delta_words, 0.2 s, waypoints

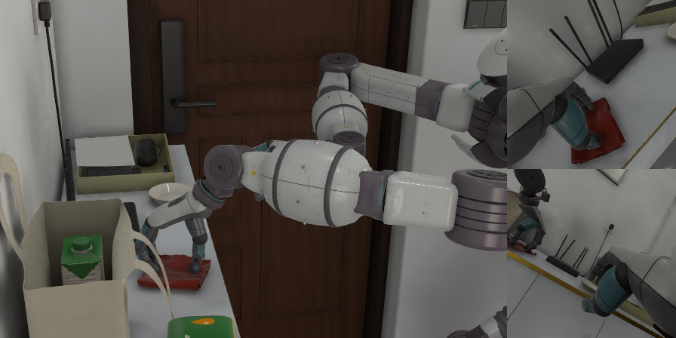R 7 672 1563, -73 67 -14, -66 -74 -12, 43, tips 21 27 153, 30 90 154, 6 90 155. L -148 702 1236, -2 100 0, 99 2 -10, 55, tips 22 -19 153, 30 -94 154, 6 -94 154. Camera 1679, 1 37 93, 100 -1 0

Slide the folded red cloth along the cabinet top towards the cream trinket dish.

R left 1 down 1 open 1t500500500i500500500m500500500 L right 1 down 3 near 1 cw 7 close 8t500493500i500504500m500502500
